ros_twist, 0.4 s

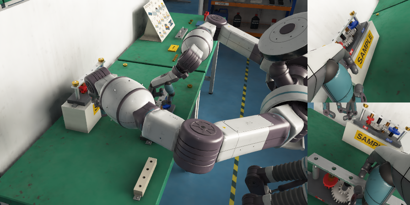R 658 95 109, 2 15 -99, 99 12 4, 11, tips 26 35 134, 26 78 136, 9 56 79. L 848 298 154, 5 -4 -100, -70 71 -7, 16, tips 24 -33 133, 26 -84 135, 9 -54 93. Base. Camera 265 1194 877, 30 -78 -55, -93 -36 0

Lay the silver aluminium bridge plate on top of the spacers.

right_twist: {linear: {x: 0.000, y: 0.000, z: -0.009}, angular: {x: 0.00, y: 0.00, z: 0.00}}
right_gripper: {position: 0.000}
right_thumb: {thumb_x: -0.002, thumb_y: 0.000, thumb_z: 0.000}
right_index: {index_x: 0.000, index_y: 0.000, index_z: 0.000}
right_middle: {middle_x: 0.000, middle_y: 0.000, middle_z: 0.000}
left_twist: {linear: {x: 0.000, y: 0.000, z: 0.000}, angular: {x: 0.00, y: 0.00, z: 0.00}}
left_gripper: {position: 0.016}
left_thumb: {thumb_x: 0.000, thumb_y: 0.000, thumb_z: 0.000}
left_index: {index_x: 0.000, index_y: 0.000, index_z: 0.000}
left_middle: {middle_x: 0.000, middle_y: 0.000, middle_z: 0.000}
cmd_vel: {linear: {x: 0.000, y: 0.000}, angular: {z: 0.000}}
